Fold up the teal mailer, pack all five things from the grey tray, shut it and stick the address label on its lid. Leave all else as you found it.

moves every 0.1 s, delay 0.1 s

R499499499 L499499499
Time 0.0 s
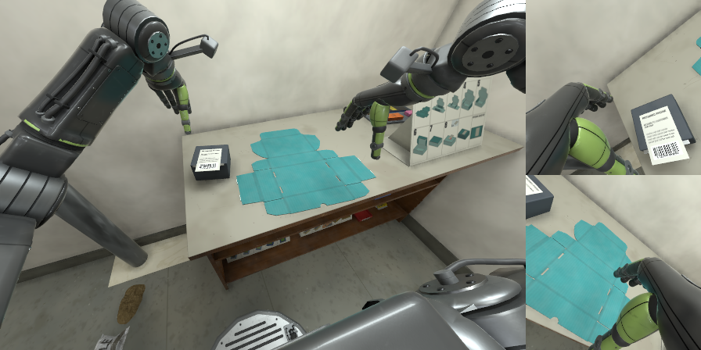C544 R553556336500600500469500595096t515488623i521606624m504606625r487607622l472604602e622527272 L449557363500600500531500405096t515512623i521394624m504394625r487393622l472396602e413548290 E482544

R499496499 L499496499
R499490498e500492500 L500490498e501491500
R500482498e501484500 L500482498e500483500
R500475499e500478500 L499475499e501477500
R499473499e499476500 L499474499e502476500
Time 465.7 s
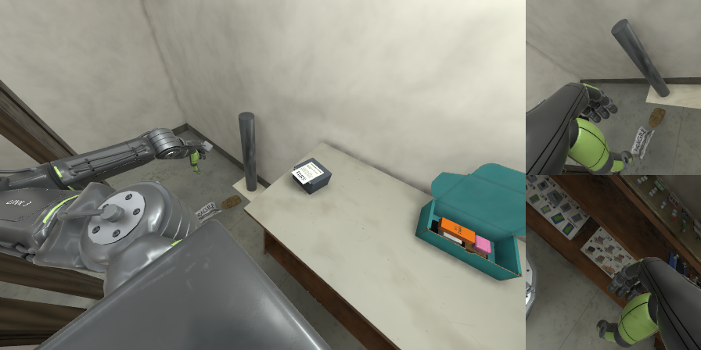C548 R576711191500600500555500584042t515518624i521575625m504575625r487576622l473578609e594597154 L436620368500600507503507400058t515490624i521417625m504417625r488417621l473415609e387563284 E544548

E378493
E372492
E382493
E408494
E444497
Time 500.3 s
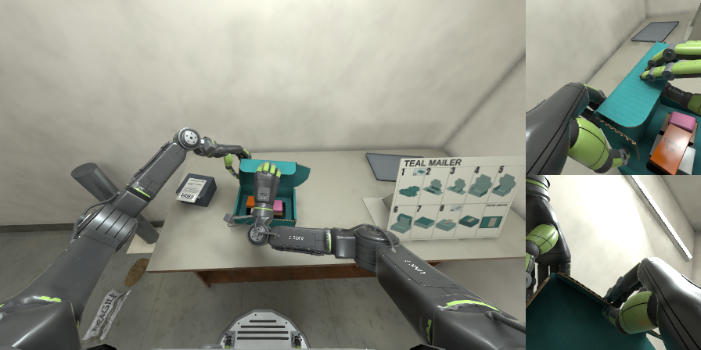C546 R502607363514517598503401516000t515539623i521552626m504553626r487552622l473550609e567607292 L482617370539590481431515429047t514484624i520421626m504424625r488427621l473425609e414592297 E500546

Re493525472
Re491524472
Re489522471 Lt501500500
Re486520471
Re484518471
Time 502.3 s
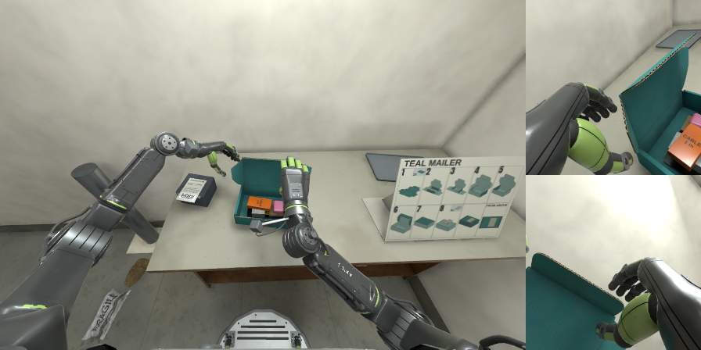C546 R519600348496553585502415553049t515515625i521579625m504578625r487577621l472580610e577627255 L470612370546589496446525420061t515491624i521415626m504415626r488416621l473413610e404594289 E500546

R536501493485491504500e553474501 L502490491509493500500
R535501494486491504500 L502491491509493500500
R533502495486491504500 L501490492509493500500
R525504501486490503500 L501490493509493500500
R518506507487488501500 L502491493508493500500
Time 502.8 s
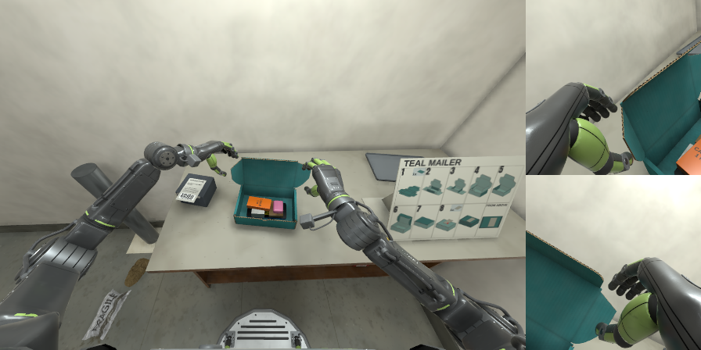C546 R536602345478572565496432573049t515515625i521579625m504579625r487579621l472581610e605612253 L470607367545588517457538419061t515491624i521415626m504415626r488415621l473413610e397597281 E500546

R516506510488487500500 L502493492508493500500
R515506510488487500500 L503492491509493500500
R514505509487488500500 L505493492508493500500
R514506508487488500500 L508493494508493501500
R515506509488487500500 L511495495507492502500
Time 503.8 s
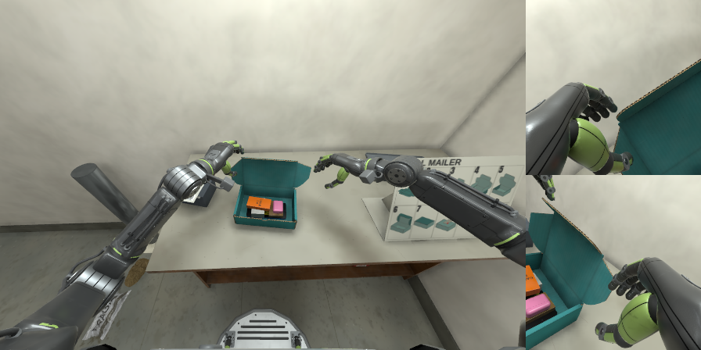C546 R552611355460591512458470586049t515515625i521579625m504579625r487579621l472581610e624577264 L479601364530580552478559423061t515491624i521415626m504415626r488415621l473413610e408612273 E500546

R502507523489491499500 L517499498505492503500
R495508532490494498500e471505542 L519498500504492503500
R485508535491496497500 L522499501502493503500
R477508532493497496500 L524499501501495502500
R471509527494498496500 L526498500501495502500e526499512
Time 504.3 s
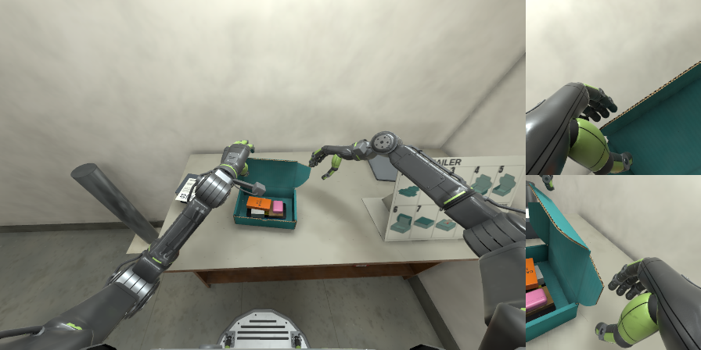C546 R550616369462592488446488583049t515515625i521579625m504579625r487579621l472581610e611580283 L490601364517577561485564424061t515491624i521415626m504415626r488415621l473413610e425619274 E500546

R470508523494498496500 L525497499501495502500e520494516
R475506516495498497500 L520497499501496502500e515493515
R481504509496498499500 L514497499500497501500e511494511
R490502504 L507498499
L502498498
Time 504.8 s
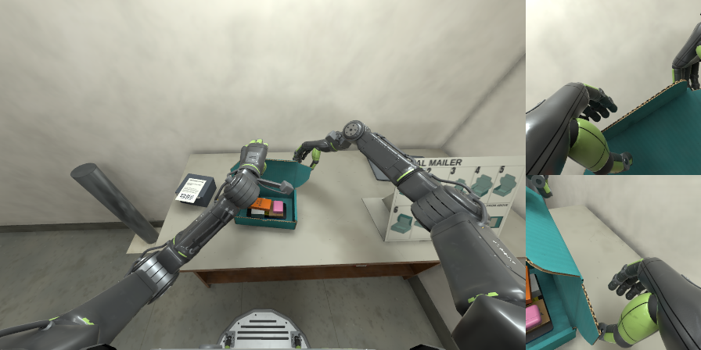C546 R538620378466591477442499581049t515515625i521579625m504579625r487579621l472581610e594579298 L501600364510577563489564424061t515491624i521415626m504415626r488415621l473413610e435618280 E500546

hold
hold
hold
hold
L498500500
R498499499 L497500501
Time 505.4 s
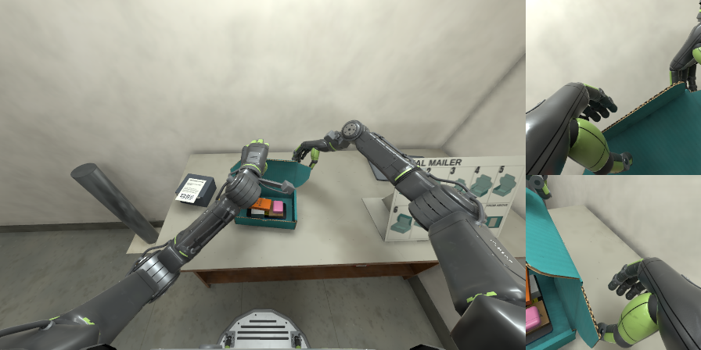C546 R538620379466591477442499581049t515515625i521579625m504579625r487579621l472581610e593578299 L501600364511577563488564424061t515491624i521415626m504415626r488415621l473413610e436617280 E500546

L497499500
hold
hold
L499499499501499500500t500498501m500501500r500501500
L500499501502498500500t500494501i500504500m500505500r500505500l500504500e500498503
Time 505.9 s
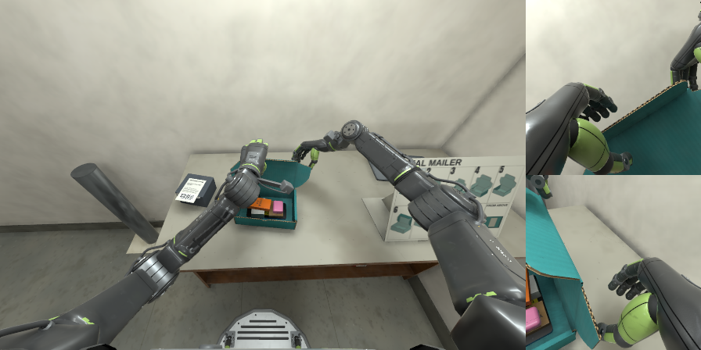C546 R538620379466591477442499582049t515515625i521579625m504579625r487579621l472581610e592579299 L500600365510577563489564424061t515491624i521415626m504415626r488415621l473413610e435617280 E500546

L502500502502498500500t500495500
L501499502501498500500i500504500m500505500r500505500e501497504
Lt500496500i500505500m500506500r500505500l499503500
Lt500496500i500505500m500506500r500505500l499503500
Lt500496500i500505500m500506500r500505500l500503500
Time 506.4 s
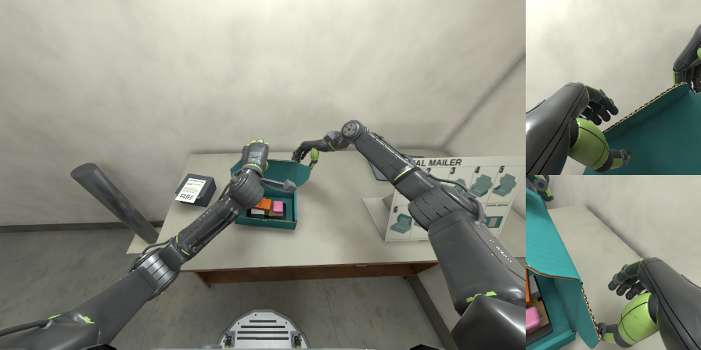C546 R538620379466591477442499582049t515515625i521579625m504579625r487579621l472581610e592578299 L501601366509576565491565425047t515485625i521421626m504423626r488422622l473419610e436617281 E500546

Lt500496500i500506500m500506500r500505500l500503500
Lt500496500i500506500m500506500r500505500l500503500
Lt500496500i500506500m500506500r500505500l500503500
Lt500495500i500506500m500506500r500505500l500503500
Lt500495500i500506500m500506500r500505500l500504500
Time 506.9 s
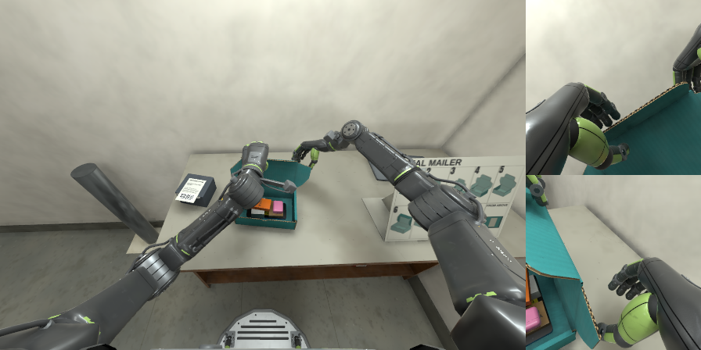C546 R538620379466591477442499581049t515515625i521579625m504579625r487579621l472581610e592579299 L501601366509576565491565425032t515479625i521430626m504433626r488430622l473424610e436617282 E500546

Lt500495500i500506500m500506500r500505500
Lt500495500i500506500m500506500r500505500l500504500
Lt500495500i500506500m500506500r500505500l500504500
Lt500494500i500507500m500506500r500505500l500504500
Lt500495500i500507500m500506500r500505500l500505500
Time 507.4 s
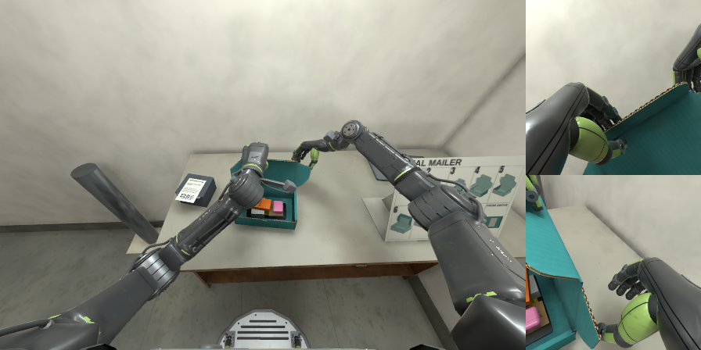C546 R538620379466591477442499582049t515515625i521579625m504579625r487579621l472581610e592579299 L501601366509576565491565425015t515471625i521440626m504442626r488438622l473430610e436617281 E500546

Lt500494499i500507499m500501499r500505500l500505500
Lt500494499i500507499r500505500l500506500
Li500502500r500505500l500506500
Lt499497500r500505500l500506500
Lt500499500i499503499m500501500r500506500l500510500
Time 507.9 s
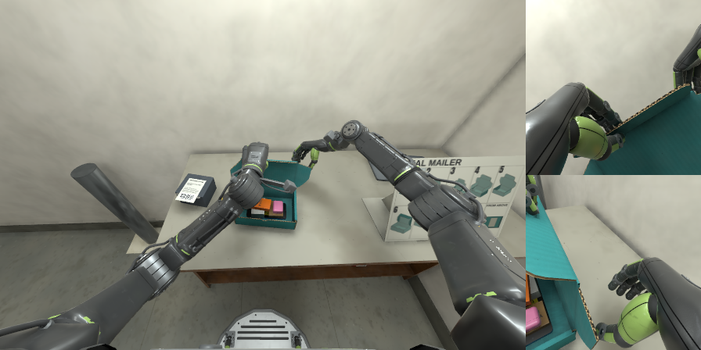C546 R538620379466591477442499582049t515515625i521579625m504579625r487579621l472581610e592579299 L501600366509576565491565425003t515464624i521447626m504444625r488446622l473438610e436617282 E500546

L499501498t501489496i499509496m500503498l500510500
R499498497 L499504496501500500500t502479491i499515494m501506497r500504498
R499498496 L498508494t503474488i499515493m501506497r501505498
R500499496500499500500 L498510494501500500500t503476489
R501499496 L499511494t502476489i496517493l500501500
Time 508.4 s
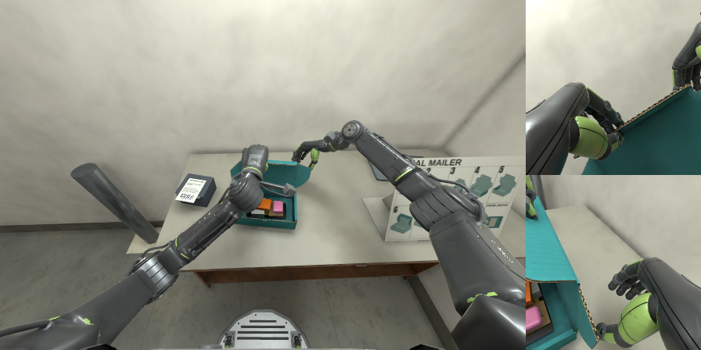C546 R538620378466591477442499581049t515515625i521579625m504579625r487579621l472581610e593579299 L501602365509574566491567426000t516461623i524448626m505447623r488449622l473449610e435618280 E500546

Lr500505498
L500510499i495518492m500505498
hold
Lt503476489i497517492r501506497
R499499499
R499499497
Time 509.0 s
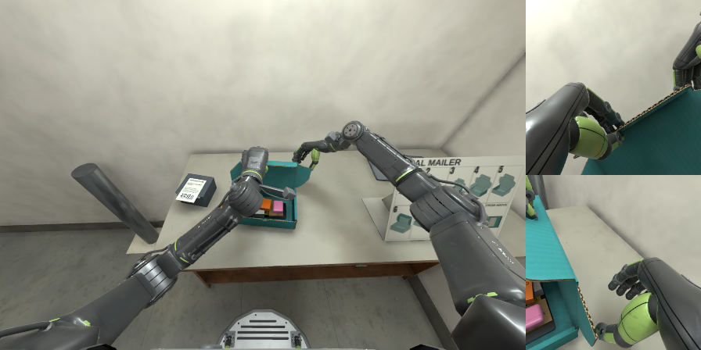C546 R538620378466591477441499581049t515515625i521579625m504579625r487579621l472581610e593579299 L501602364509573568491569428000t516461623i522448626m505447624r487449622l473450610e435619279 E500546

R499499494
R499498492500501501500
R499498491500501502500 L499509500
R499498491
R497498491500500502500
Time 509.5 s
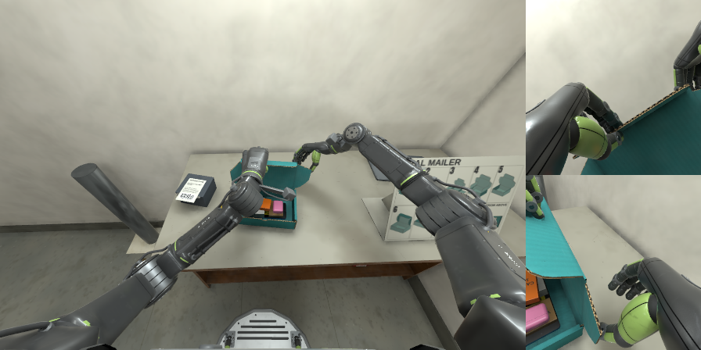C546 R538620375465591478442498581048t515516625i521579625m504579625r487579621l472581610e596580297 L501602364509573568490568428000t515461623i520447626m504447624r487448622l473450610e434619279 E500546

R496498492500501502500
R495498493500501502500t502498500
R494498493501501502500t503497500
R494497493502501502500t505497500
R492497493502500502500
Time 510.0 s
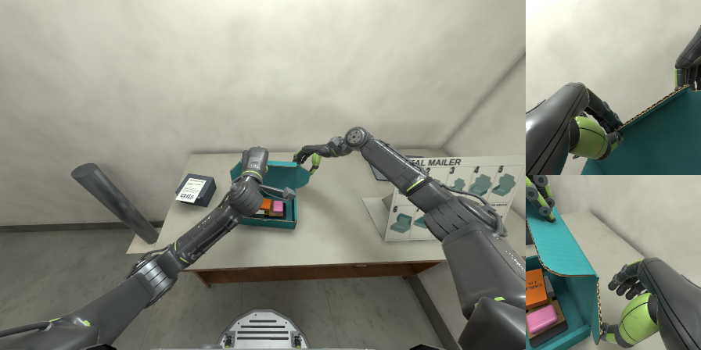C546 R537619372462590479443495582048t512516624i521579625m504579625r487579621l472581610e599581294 L501602364509573568490568428000t515461623i520447626m504447624r487448622l473450610e434619279 E500546

R491497493501500502500t506498500
R491497494501500502500t507499500
R491497494
R490496495502500500500t507501500
R489496496 Lt504477490i499518492r502507497
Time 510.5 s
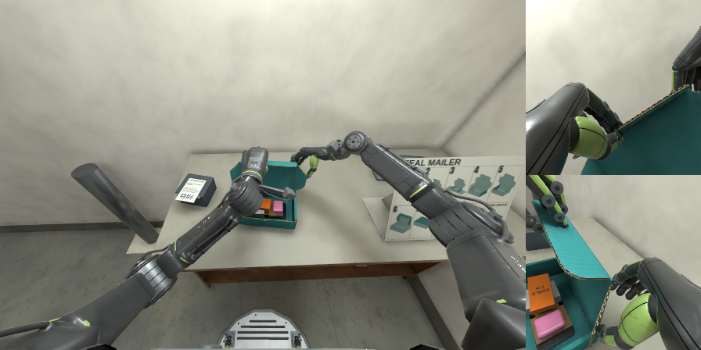C546 R533618369459589481443491582051t513513624i521579625m504579625r487579621l472581610e601583292 L501602364509573568490568428000t515461623i520447626m504447624r487448622l473450610e434619279 E500546

R489496497502500500500t506502501
R490497498t506503501
R491497498502501500500e500497501
R493498499t505505500
R495498500
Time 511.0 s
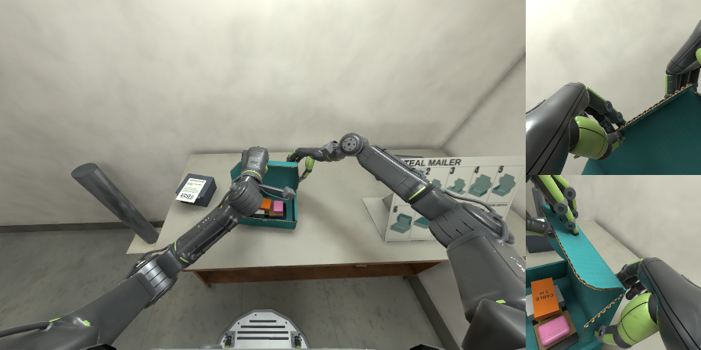C546 R529618367460590484443489582052t516512625i521579625m504579625r487579621l472581610e602583291 L500602364509573568491569428000t517462624i526448626m505447623r488449622l473450610e435619279 E500546

R495498500t504505500
Rt503505500
Rt503505499
Rt502505499
Rt502505499
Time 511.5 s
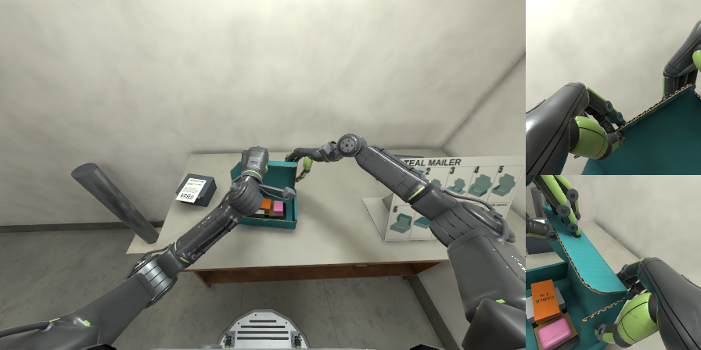C546 R528618367460590485443488582050t517514625i521579625m504579625r487579621l472581610e602582292 L500602364509573568491569428000t517462624i526448626m505447623r488449622l473450610e435619279 E500546

L501507500t501484494i494513494m500503499r501504498
R499500500t502505500 L501501503496501500500t500496499i498503499m500501500r500501500
R499501500t501505500 L501496506496501500500t500502500i501499500m500499500r500499500l500498500
L500496504t501503500i503497500m500496500r500496500l500496500
L496498499498501500500t501506499i503491499m500492500r499488501l500492500
Rt500503500 L484498496499504499500t500519500i501480499m500483501r500475500l500477500
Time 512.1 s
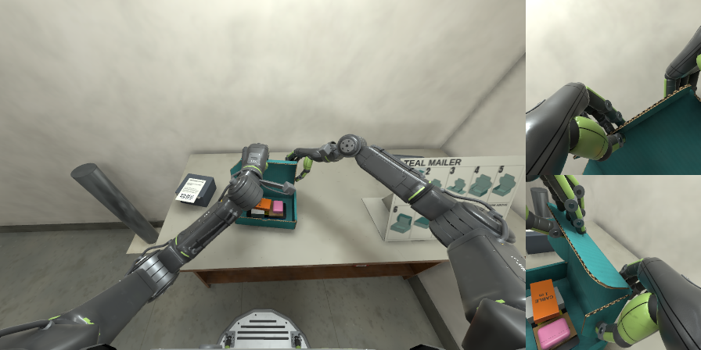C546 R528618367459590485444488582048t517516624i521579625m504579625r487579621l472581610e601583291 L501601366509575565490566425003t516464624i526446626m505446624r488447622l473448610e435617281 E500546

L472499495499507498500t499520500i498475499m500479501r500481500l499477500e464495495
Rt500501500 L466499496498508497500t498514501i498483500r501489499l500484500
L466499498497508497500i496493500r500494499l500490499
Rt501499500 L470500499496509496500i496499500m500497500
Rt501499500 L474500499495510496500
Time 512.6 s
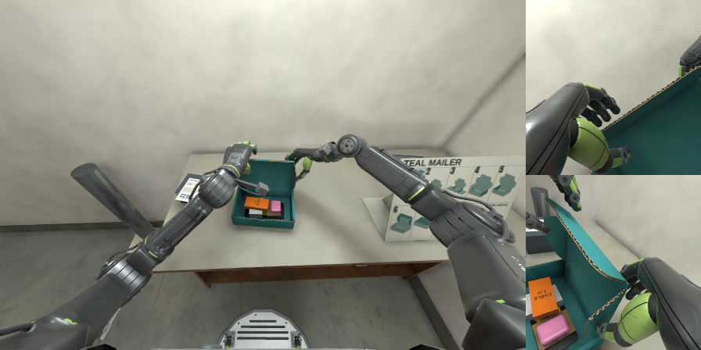C546 R528618367459590485443488582046t515518624i521579625m504579625r487579621l472581610e602583291 L488601364519577561484564425048t515485624i524421625m504423625r488424622l472422610e418614278 E500546

Rt501499500 L476500500493511496500
Rt501499500 L477500502492512496500
Rt501499500 L476500503491513495500
Rt501499500 L477500503490512495500
Rt501499500 L483503504489511497500
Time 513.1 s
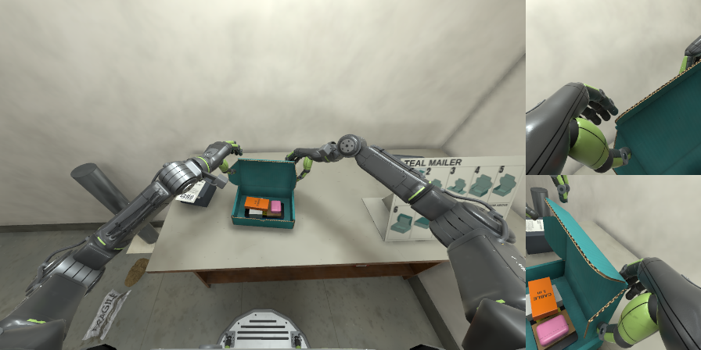C546 R528618367459590485444488582048t515516624i521579625m504579625r487579621l472581610e602583291 L476602365536582544472555421048t515485625i521421625m504422625r487421621l472419609e398602276 E500546

Rt501499500 L490507506489511498500
L494509508488510499500
L496510508488510500500e502482517
L496510507488510500500
Rt502500501 L495510507488510500500
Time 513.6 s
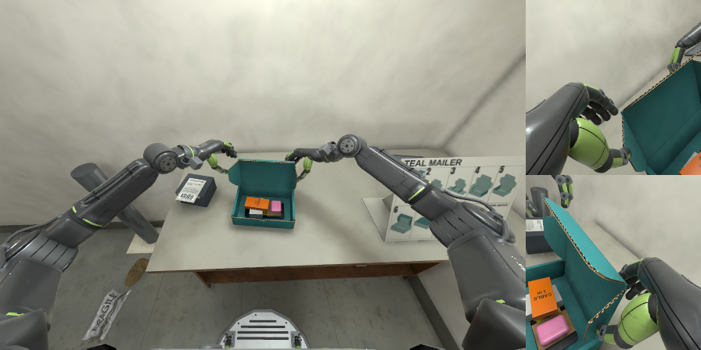C546 R528618367460590485444488582049t515515624i521579625m504579625r487579621l472581610e602583291 L470607368545588518457539418049t515485625i521421625m504422625r487421621l472419609e392589281 E500546

L497510508488510500500
L500510509488510500500
L507511510489510501500
L513511510490511503500
Rt502501500 L516511511490512504500
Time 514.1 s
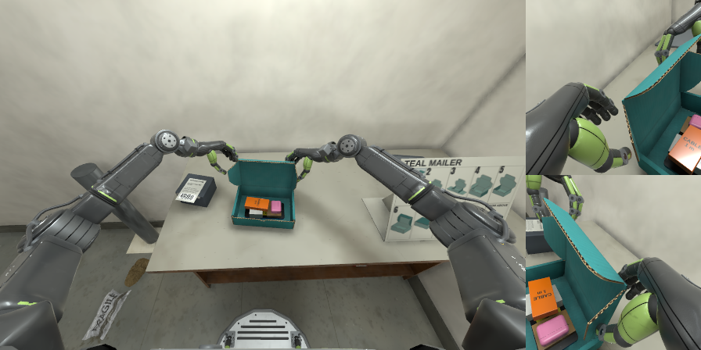C546 R528618367460590485444488582050t515514625i521579625m504579625r487579621l472581610e602583291 L470613372545589490442520421048t515485625i521421625m504422625r487421621l472419609e401586291 E500546

L516509508491510503500
L515504500496505501500
Rt501501499 L512500493501501500500
L509499491503500500500
L507499492503500500500t501500500
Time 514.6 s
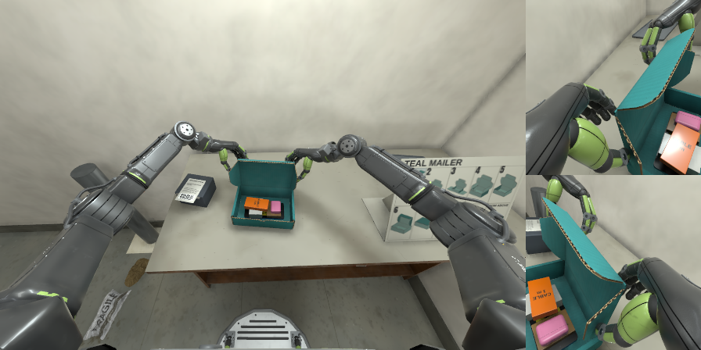C546 R528618367459590485443488582050t516514625i521579625m504579625r487579621l472581610e602583290 L478617374539588474431510429049t514485625i521421625m504422625r487421621l472419609e413584300 E500546

L509500494502500500500
L510501495502500500500t502500500
Rt502502500 L510501496502500500500t503500500
Rt502503500 L508500496502499499500
L506499496t504498500
